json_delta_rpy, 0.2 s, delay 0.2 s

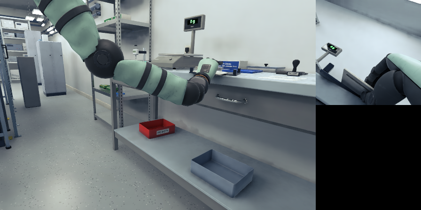R 665 -97 669, 92 32 -24, 22 9 97, 0, tips 16 37 123, 21 51 122, 5 50 125, -11 47 112, -36 84 111. Base. Camera -15 -557 715, 63 74 -25, 77 -64 2

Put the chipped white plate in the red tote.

{"arm": {"position": {"x": -1.9, "y": -0.3, "z": 12.3}, "rotation": {"roll": 0.2, "pitch": -1.5, "yaw": 0.1}, "thumb": {"thumb_x": -0.6, "thumb_y": -0.2, "thumb_z": -1.1}, "index": {"index_x": -0.1, "index_y": 0.9, "index_z": 0.5}}}
